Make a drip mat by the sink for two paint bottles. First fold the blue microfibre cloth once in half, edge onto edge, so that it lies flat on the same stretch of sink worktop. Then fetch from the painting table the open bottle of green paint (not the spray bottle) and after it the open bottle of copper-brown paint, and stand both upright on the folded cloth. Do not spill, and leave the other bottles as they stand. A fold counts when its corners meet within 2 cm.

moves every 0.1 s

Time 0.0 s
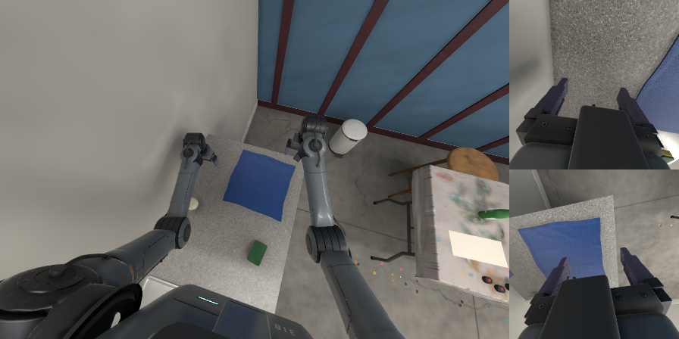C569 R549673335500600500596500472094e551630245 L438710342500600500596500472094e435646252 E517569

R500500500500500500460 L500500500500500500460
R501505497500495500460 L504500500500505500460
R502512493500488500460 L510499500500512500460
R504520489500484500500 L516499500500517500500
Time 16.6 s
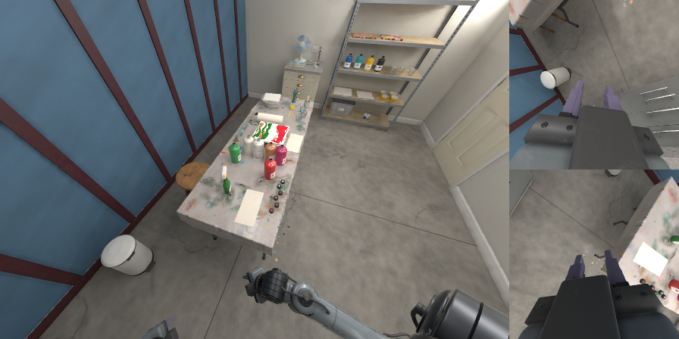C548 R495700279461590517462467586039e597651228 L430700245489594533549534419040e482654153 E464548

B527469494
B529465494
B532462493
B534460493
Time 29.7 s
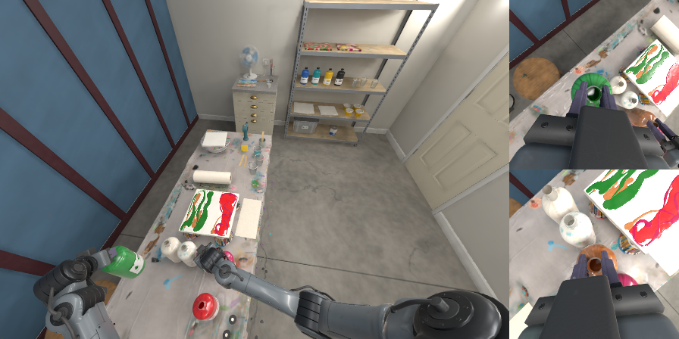C548 R439713311456582536564500577027e543652253 L367667296471582549587500550027e448644209 E464548

R498447501 L511491511
R498445501 L511492512
R498445501 L512493512
R498445501 L512494512
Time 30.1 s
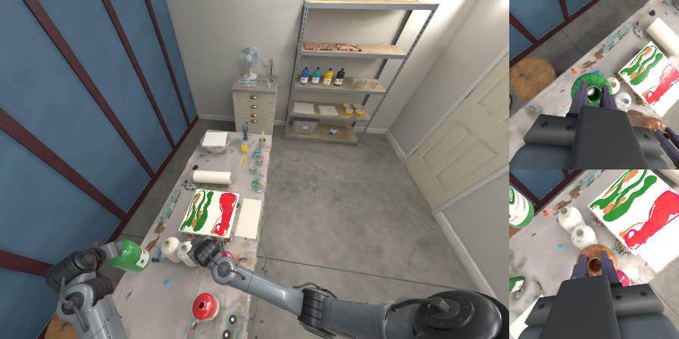C548 R439690311456582536564500577027e545652256 L373665301471582550587500550027e448643210 E464548

R499446502 L512494512
R503448509501502501500 L512495513
R508452518501504501500 L512495512500499500500
R515464530501506500500 L512494512
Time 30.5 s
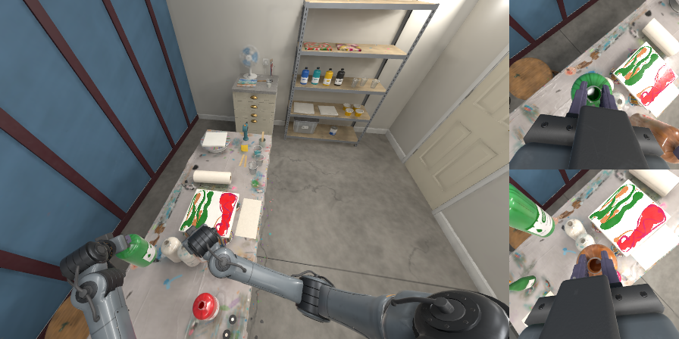C548 R441669315457582538566500575027e544650264 L378663306471582549586500551027e448643211 E464548

R520476538500508500500 L511494512
R519485535500508501500 L510495510
R514490526501506501500 L507496507501499500500
R507494514 L503497503
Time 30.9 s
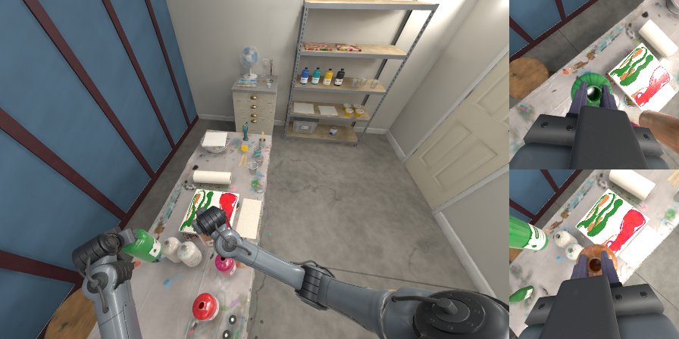C548 R449663329461582542574500568027e545648270 L383662310471582549586500552027e448642212 E464548

L500498501500499501500
hold
L499497500
hold
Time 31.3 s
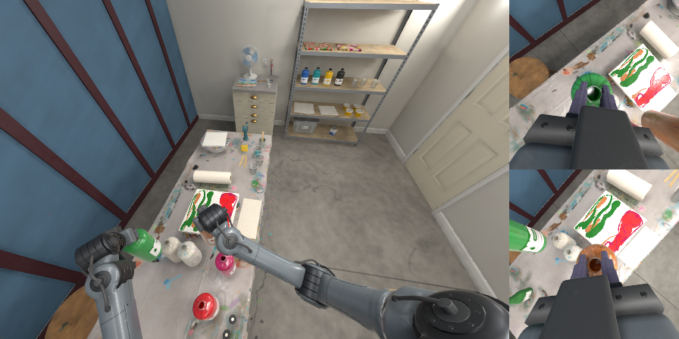C548 R449662330462582542574500567027e545648270 L383662311470582549585500552027e447642211 E464548

hold
hold
R499497501 L500497501
hold
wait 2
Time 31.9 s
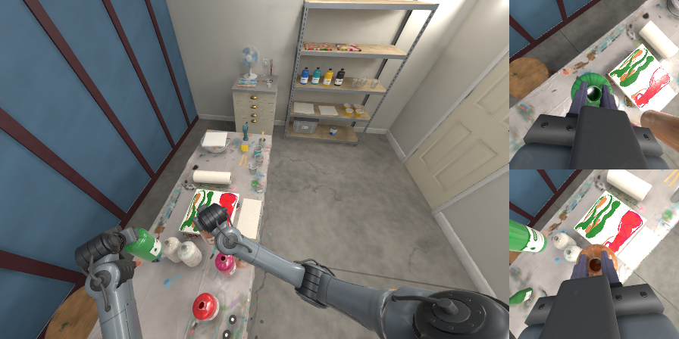C548 R449662330462582542574500567027e545648270 L383662311470582549585500552027e447642212 E464548

B499501500
B497504503
B493509509
B488515516
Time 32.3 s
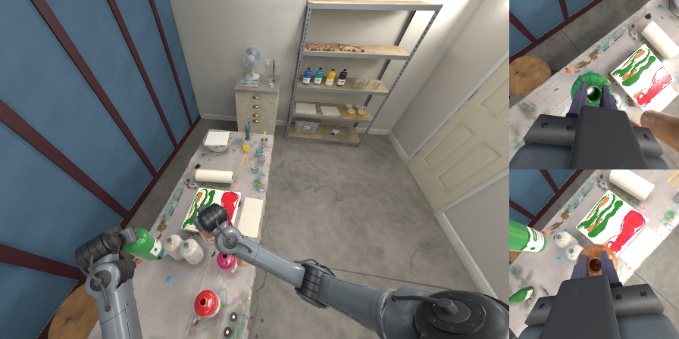C548 R449662330462582543574499567027e545648270 L383662311470582549585500552027e447642211 E464548

B482522523
B477528528
B472534533
B468538539
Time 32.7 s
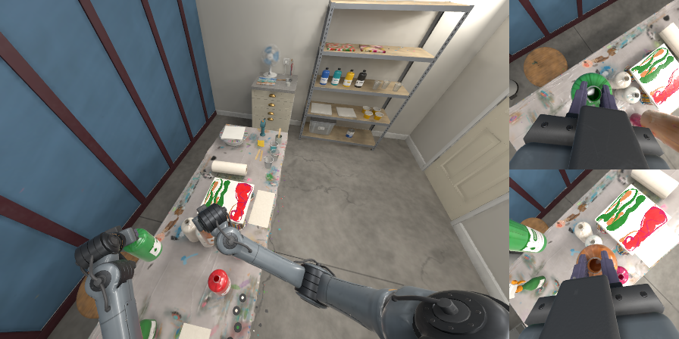C548 R449662330462582543574500567027e547648273 L383662311470582549585500552027e448642215 E464548

B464542544
B461546547
B459549550
B457550552
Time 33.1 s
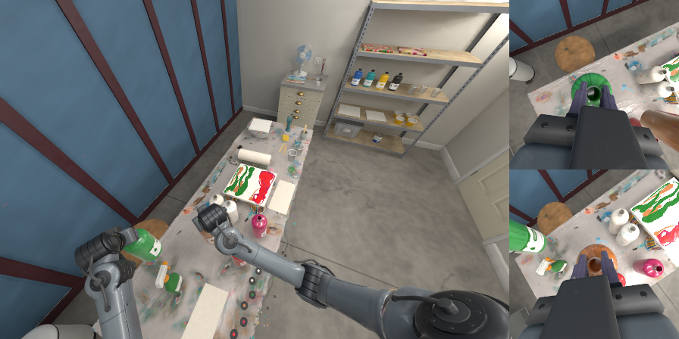C548 R449662330462582543574500567027e547648274 L383662311470582549585500552027e449642217 E464548

R500498500 B455552554
B455552554
B455552554
B455552554
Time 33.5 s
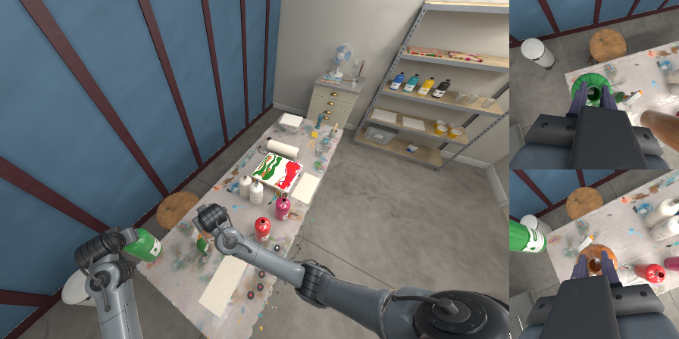C548 R449662330462582543574500567027e548648274 L383662311470582549585500552027e449642217 E464548

B457550552
B459548549
B462545546
B465541543
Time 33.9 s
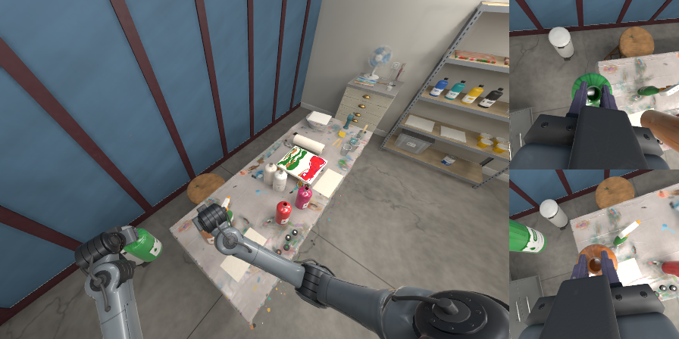C548 R449662330462582542574500567027e547648273 L383662311470582549585500552027e448642216 E464548

B469537538
B473532533
B478527527
B483521521
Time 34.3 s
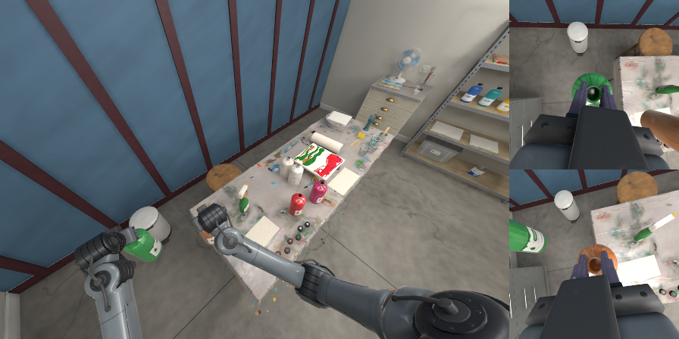C548 R449662330462582542574500567027e546648272 L383662311470582549585500552027e448642214 E464548

B488515515
B493508509
B498504504
B501506505
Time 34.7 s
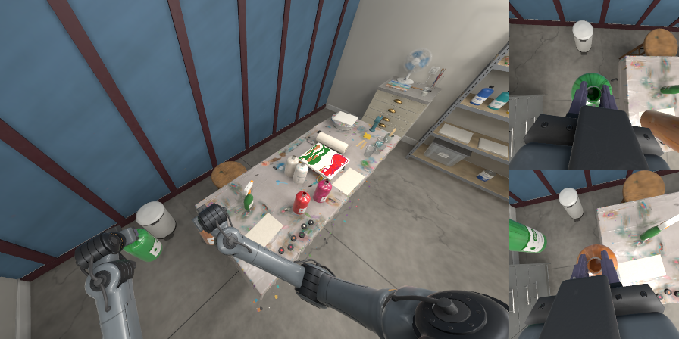C548 R449662330462582542574500567027e545648270 L383662311470582549585500552027e447642212 E464548

B501514510
L497498499500500500500 B500523517
B500532524
B500539530
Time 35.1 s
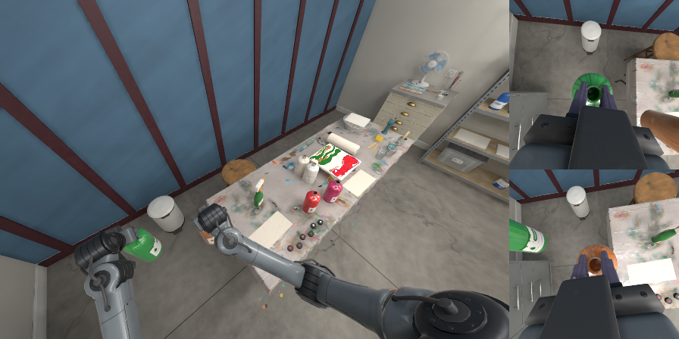C548 R449662330462582543574500567027e548648271 L383662311470582549585500552027e449642214 E464548

B500545536
B500551540
B499557544
B499561548
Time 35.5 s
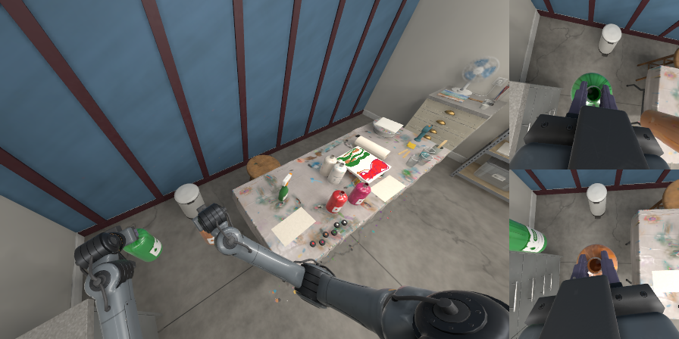C548 R449662330462582543574500567027e549648272 L383662311470582549585500552027e450642215 E464548

B499564551
B499567552
B499569554
B499570555
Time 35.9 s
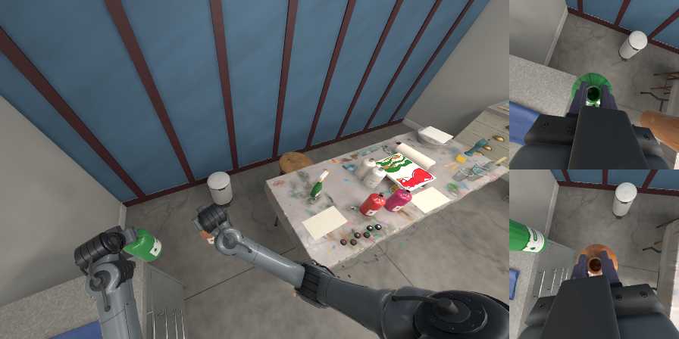C548 R449662330462582543574500567027e550648272 L383662311470582549585500552027e451642216 E464548

B499569554
B499568553
B499565551
B499562549
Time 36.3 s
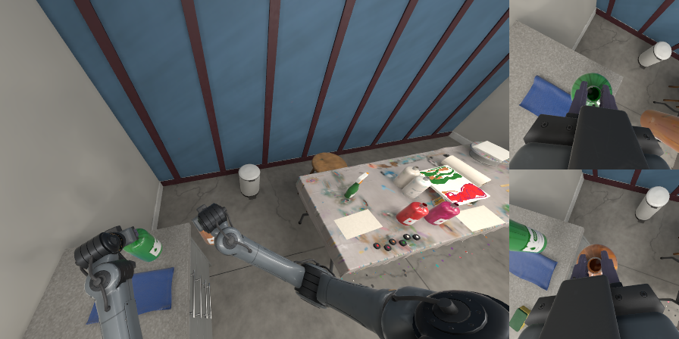C548 R449662330462582542574500567027e549648272 L383662311470582549585500552027e450642215 E464548

B499558545
B499553541
B500547537
B500540532
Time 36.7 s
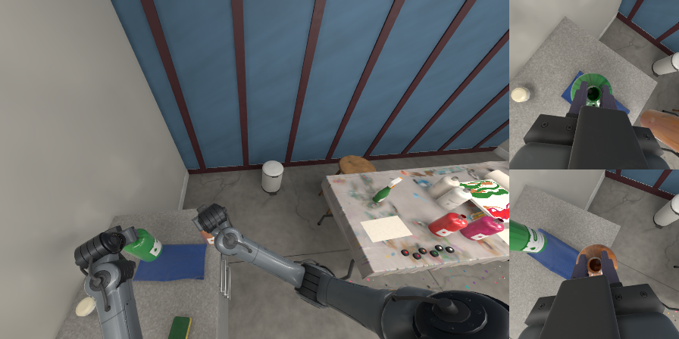C548 R449662330462582542574500567027e548648271 L383662311470582549585500552027e449642214 E464548

B500533526
B500525520
B501517514
B501509507
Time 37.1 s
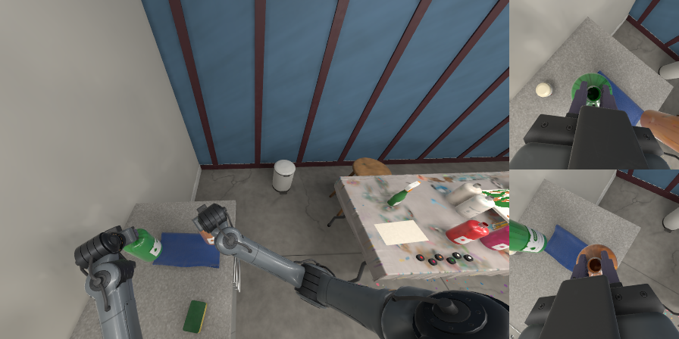C548 R449662330462582542574500567027e546648271 L383662311470582549585500552027e448642212 E464548

hold
hold
hold
hold
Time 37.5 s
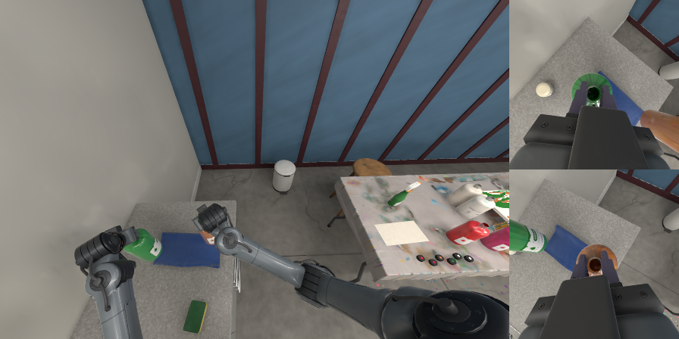C548 R449662330462582542574500567027e545648270 L383662311470582549585500552027e447642212 E464548

hold
L507502505
L515507511
L521513516
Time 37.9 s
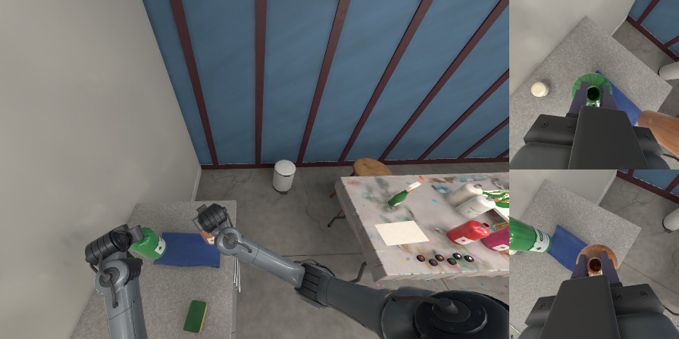C548 R449662330462582542574500567027e545648270 L387665314470582549585500552027e448642212 E464548

L524516519
L523521518
L519525515
L512526509500499500500
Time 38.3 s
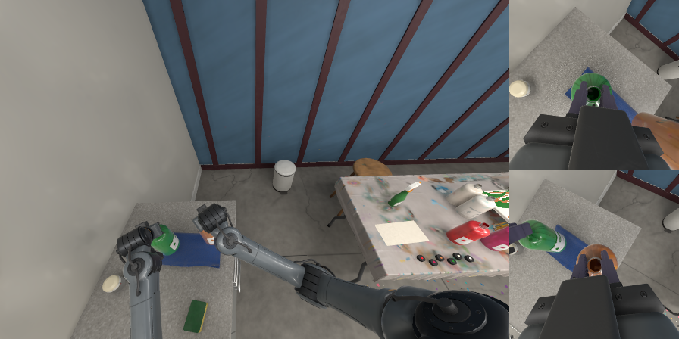C548 R449662330462582542574500567027e545648270 L396676321470582549585500553027e451642213 E464548

L506523504500497500500
L502518501500496500500
L500512501500496500500
L499507500500496500500
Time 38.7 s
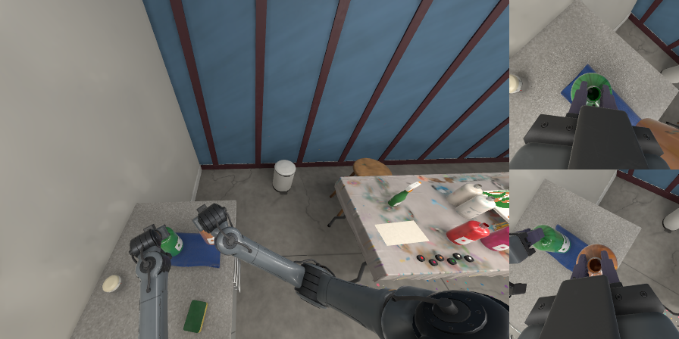C548 R449662330462582542574500567027e545648270 L397684322467582547582500557027e452642213 E464548

L499505501500496500529
L499502501500497500500
L500501500
hold
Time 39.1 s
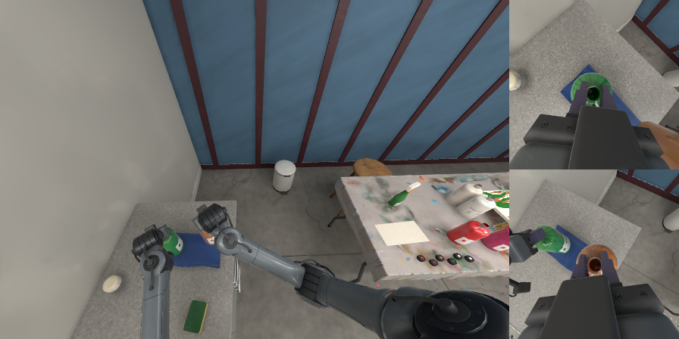C548 R449662330462582542574500567027e545648270 L397685322465582546580500560031e452642214 E464548

hold
hold
hold
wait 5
L501500501
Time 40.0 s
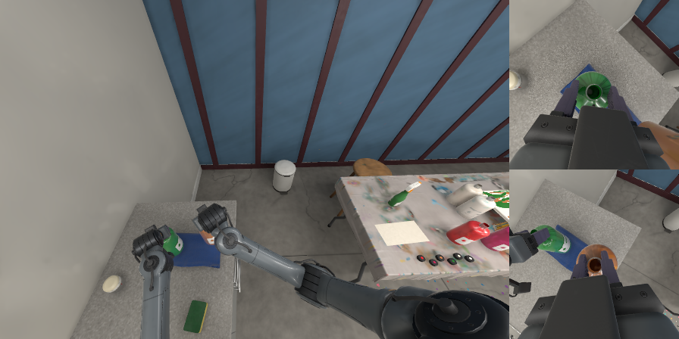C548 R449662330462582542574500567027e545648270 L397685322465582546580500560056e452642214 E464548

hold
hold
hold
L502489497
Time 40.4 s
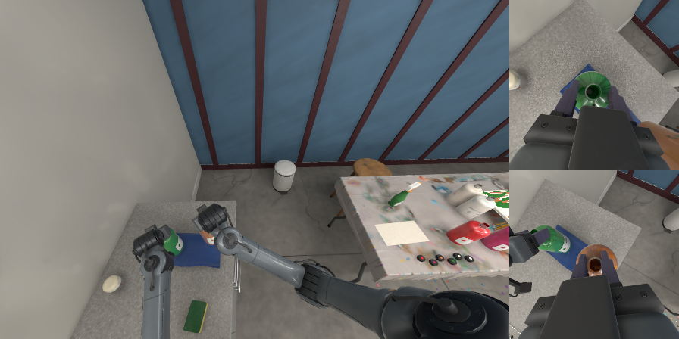C548 R449662330462582542574500567027e545648270 L398685322465582546580500560056e452642214 E464548

R499499499 L503478493
R491504494500498500500 L500472485499499500500
R481511489500496500500 L495470477499498500500
R473521484500495500500 L487474471500500500500
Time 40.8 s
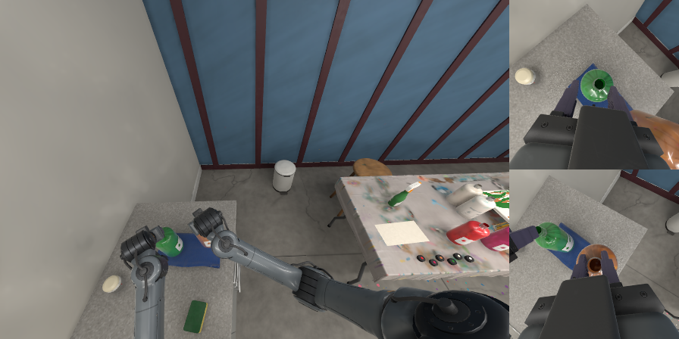C548 R443666327460582541571500570027e543648269 L397672314464582546579500561056e450644209 E464548

R472528482500495500500 L482482467500502499500
R479531486500496500500 L480485465500502500500
R487529492500497500500 L480485466500502500500
R494524496 L484488473500504500500
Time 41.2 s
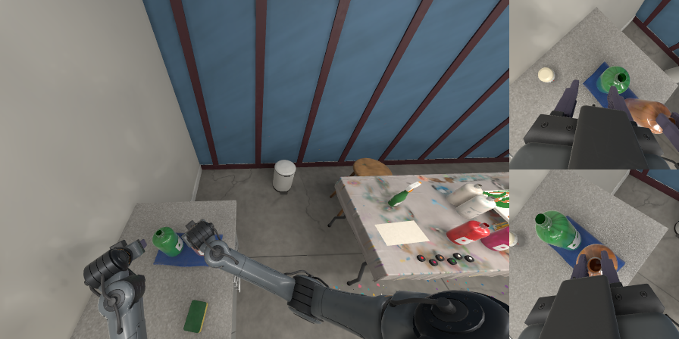C548 R435680322458582539567500574027e538648263 L389665299467582547581500558056e451648201 E464548

R498517498 L489492481500505500500
R500511500 L494496491
R500507501499500500529
R500503501
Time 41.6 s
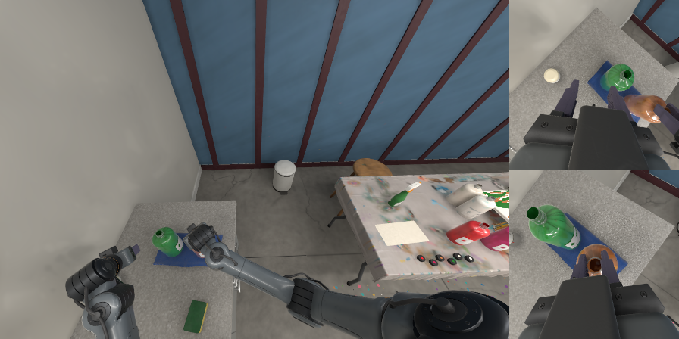C548 R435685322457582539567500574027e538649261 L386664295468582548583500555056e454649200 E464548

L500500500
hold
hold
hold
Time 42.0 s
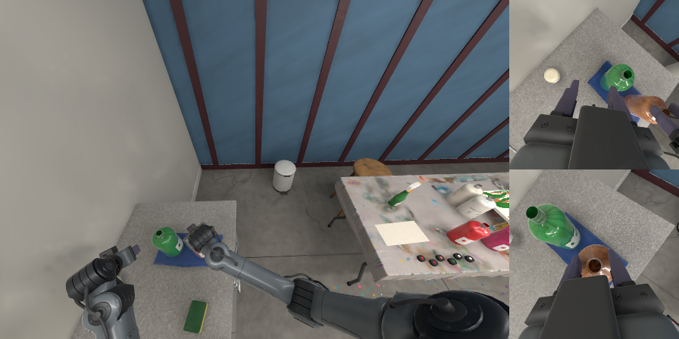C548 R435685322457582538567500574056e538649260 L387664295468582548583500555056e453649200 E464548

hold
hold
R501498499
R503490497
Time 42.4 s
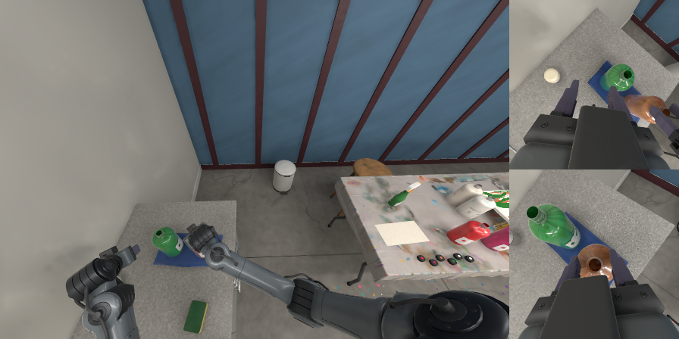C548 R435684321458582538567500574056e538649260 L387664295468582548583500555056e453649200 E464548

R506481496
R513473497
R521470498500501500500
R529475501500500500500
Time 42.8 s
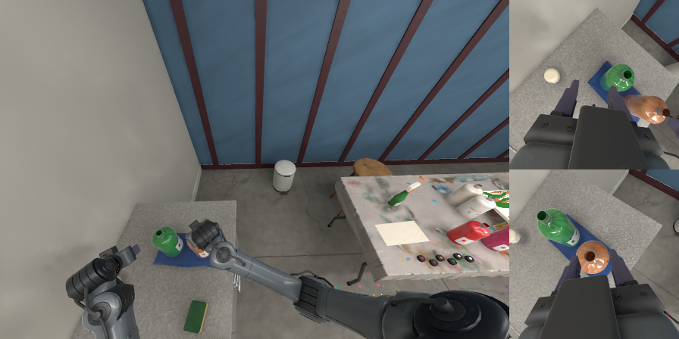C548 R442672320457582539568500574056e543650262 L387664295468582548583500555056e453649200 E464548

R535481504500497500500
R537484506500496499500
R536485506500497499500
R529488505500496500500
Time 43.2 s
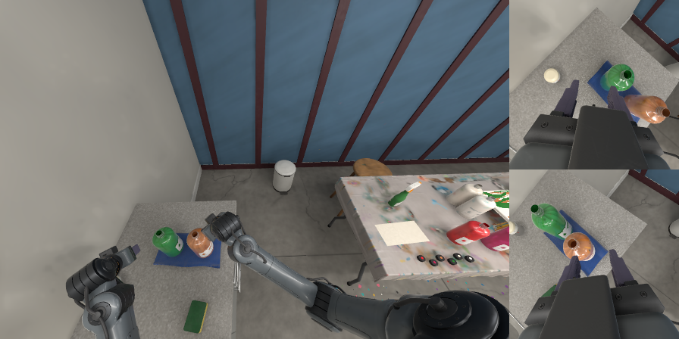C548 R458665323456582536564500577056e552653259 L387664295468582548583500555056e453649200 E464548

R521491503500495500500
R510496501
R503499501500499500500
hold
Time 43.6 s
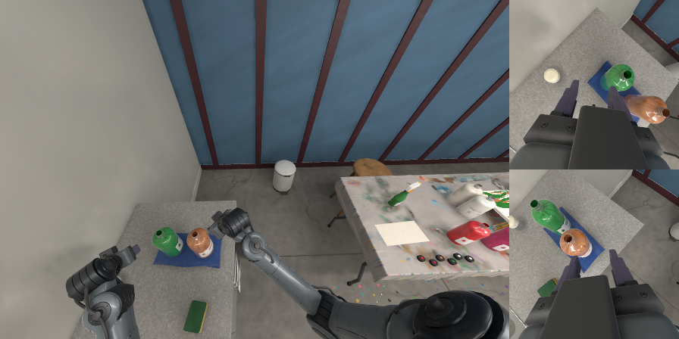C548 R462664323454582534560500580056e552654253 L387664295468582548583500555056e453649200 E464548

hold
hold
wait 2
R501500500
hold
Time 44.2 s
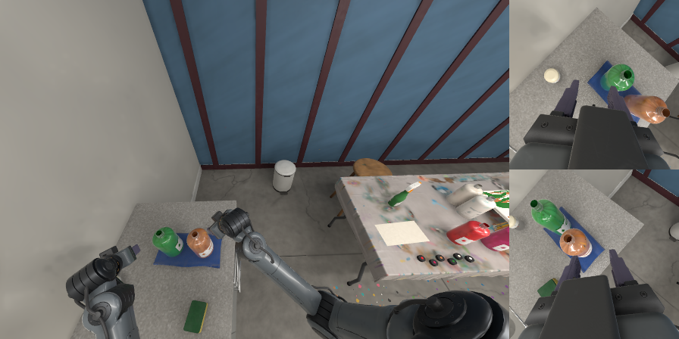C548 R462664323454582534560500580056e552654253 L387664295468582548583500555056e453649200 E464548

hold
hold
hold
hold
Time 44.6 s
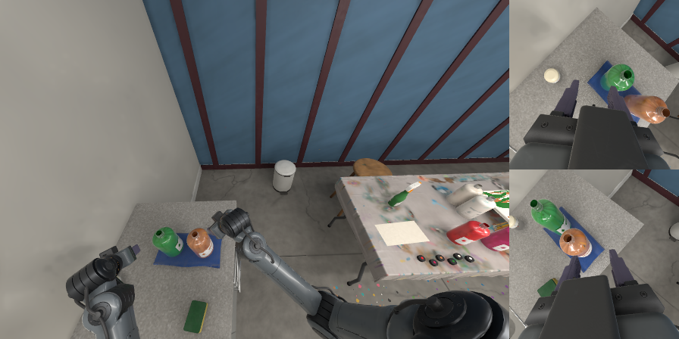C548 R462664323454582534560500580056e552654253 L387664295468582548583500555056e453649200 E464548

hold
hold
hold
hold
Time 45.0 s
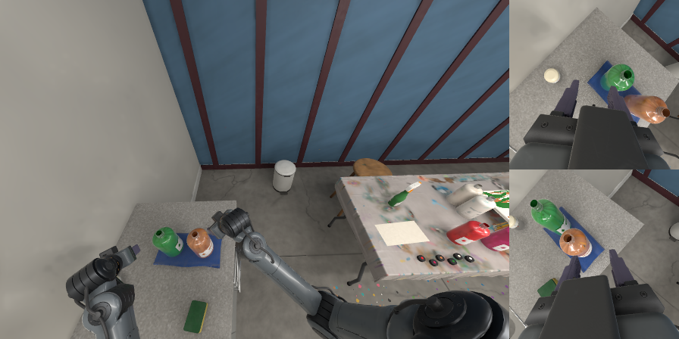C548 R462664323454582534560500580056e552654253 L387664295468582548583500555056e453649200 E464548

done
